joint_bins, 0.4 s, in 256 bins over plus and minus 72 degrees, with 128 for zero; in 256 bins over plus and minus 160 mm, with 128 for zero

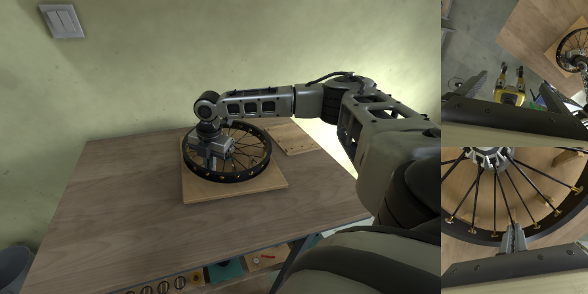R joints 78 58 -91 95 85 -79 102, 455 -297 78, -1 4 -100, -90 -43 0, 4. L joints 135 11 -91 63 -52 115 -120, 400 48 510, 0 0 -100, 0 -100 0, 110. Torso joints 482. Base. Head -39 39. Camera 105 -54 507, 60 -49 -63, -63 -77 0

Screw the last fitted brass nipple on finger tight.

109 159 132 156 109 192 122 0 128 128 128 128 128 128 128 255 128 128 128 128 128 128
